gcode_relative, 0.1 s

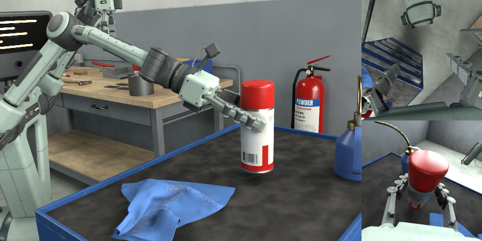R 750 -501 129, 82 -38 -43, -42 -91 0, 64. L 406 -36 244, 0 0 -100, 0 100 0, 116. Camera 576 -1196 331, 3 96 -27, 100 -4 -6

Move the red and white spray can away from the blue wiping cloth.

T1 G91 G1 X-4.1 Y-11.0 Z5.9 A-0.3 B-0.2 C-0.8 S52.3
